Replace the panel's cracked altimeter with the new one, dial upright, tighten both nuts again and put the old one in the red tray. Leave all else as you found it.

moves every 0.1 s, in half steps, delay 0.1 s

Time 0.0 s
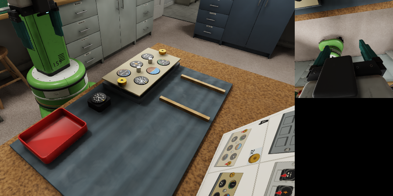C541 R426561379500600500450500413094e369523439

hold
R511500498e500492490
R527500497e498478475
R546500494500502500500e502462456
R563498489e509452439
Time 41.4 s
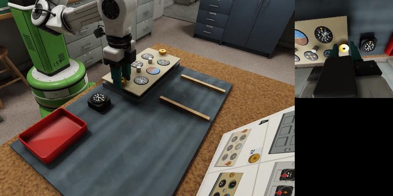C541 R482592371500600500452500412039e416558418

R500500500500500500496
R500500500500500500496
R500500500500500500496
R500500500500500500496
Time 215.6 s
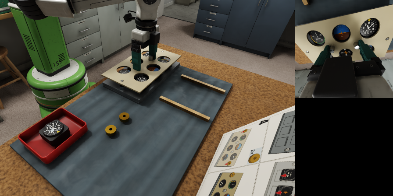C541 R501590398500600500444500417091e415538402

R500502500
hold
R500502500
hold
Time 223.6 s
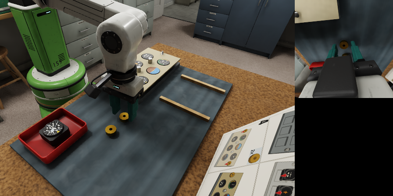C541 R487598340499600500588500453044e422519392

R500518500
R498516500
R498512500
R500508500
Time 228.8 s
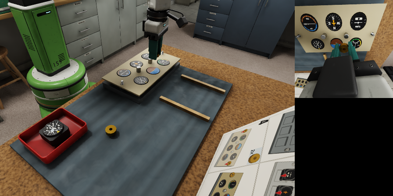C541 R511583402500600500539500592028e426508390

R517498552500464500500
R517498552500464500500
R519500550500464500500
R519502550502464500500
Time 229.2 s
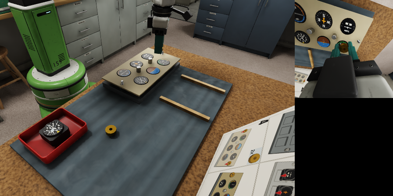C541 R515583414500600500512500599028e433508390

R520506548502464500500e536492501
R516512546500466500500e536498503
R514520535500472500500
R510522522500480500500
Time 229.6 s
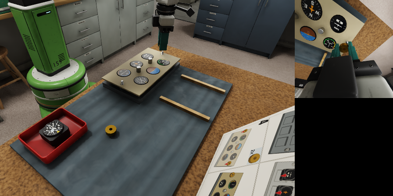C541 R519585424500600500486500599028e441508390

R504514509500490498500
R501504504
R500500500500500500500
hold
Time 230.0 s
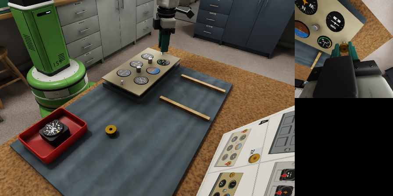C541 R520588426501600500480500598028e443510391

hold
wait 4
R498500500
hold
R496500499
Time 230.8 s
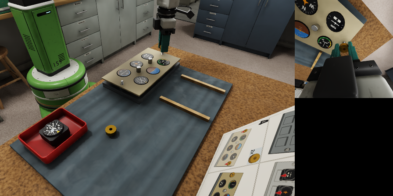C541 R520588426500600500480500598028e443510391

R498502500
R498502500
R498502500
R498502500
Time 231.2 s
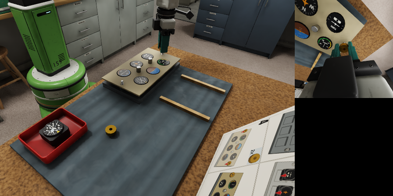C541 R519589425500600500480500598028e443510391

R500502500
R500502500
R500502502
R500502500
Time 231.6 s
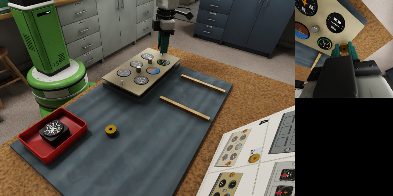C541 R519589425500600500480500598028e443510391

R500502500
R500502500
R500502500
R500502500
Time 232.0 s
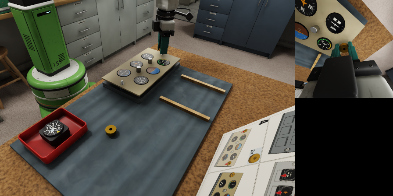C541 R519590426500600500480500598028e443511391

R500502500
R500502500
R500502500
R500502500
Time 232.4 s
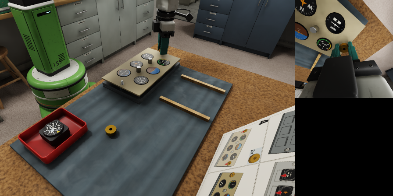C541 R519591425500600500480500598028e443511391

R500502500
R500502500
R500502500
R500502502
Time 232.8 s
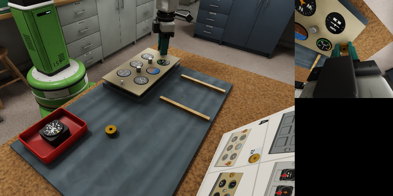C541 R519591425500600500480500598028e443512391

R500498500
hold
hold
hold
hold
hold
R500498500500500500504
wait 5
R500498500500504500500
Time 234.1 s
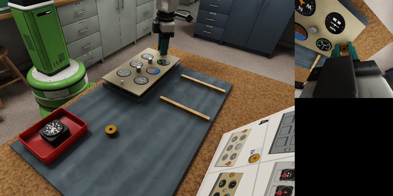C541 R519591425500600500480500598028e443512391

R500498500500516500500
R500498500500526500500
R500498500500530500500
R500498500500532500500
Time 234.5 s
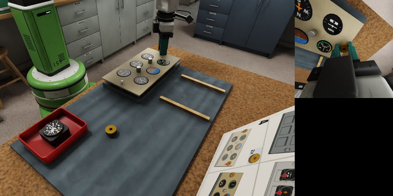C541 R519591425500600500493500600028e442513391

R500498500500532500500
R500498500500530500500
R500498500500530500500
R500498500500532500500
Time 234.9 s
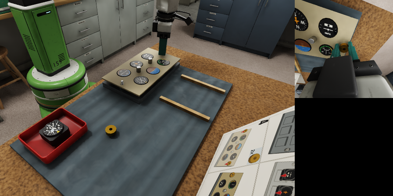C541 R519591425500600500516500599028e442516392

R500498500500532500500
R500498500500530500500
R500498500500530500500
R500498500500532500500
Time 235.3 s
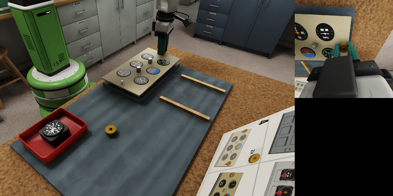C541 R519591425500600500538500592028e441518393

R500498500500532500500
R500498498500530500500
R500498498500530500500
R500498500500532500500
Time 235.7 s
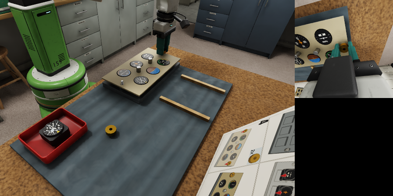C541 R519592425500600500559500581028e440521393

R500498500500532500500
R500498500500526500500
R500498500500514500500
hold
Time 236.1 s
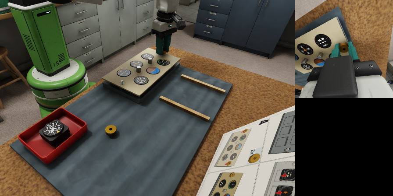C541 R519592425500600500574500567028e439524394

hold
R500498500500510500500
R500498500500540500500
R500498500500566500500
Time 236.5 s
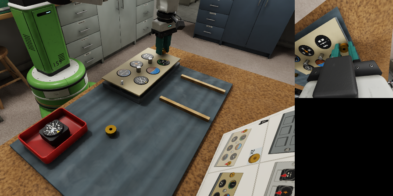C541 R519592425500600500579500562028e439525395

R500498500500576500500
R500498500500578500500
R500498498500578500500
R500498498500578500500
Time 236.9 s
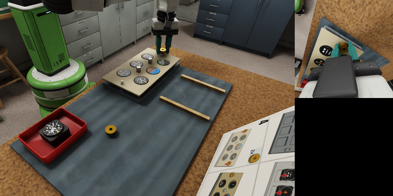C541 R519592425500600500599500510028e438532397

R500498498500578500500
R500498498500578500500
R500498498500578500500
R500498498500578500500
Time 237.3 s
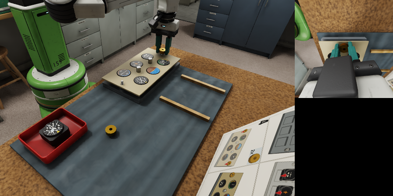C541 R519592425500600500589500454028e437540402

R500498498500578500500
R500498498500578500500
R500498498500578500500
R500498498500578500500
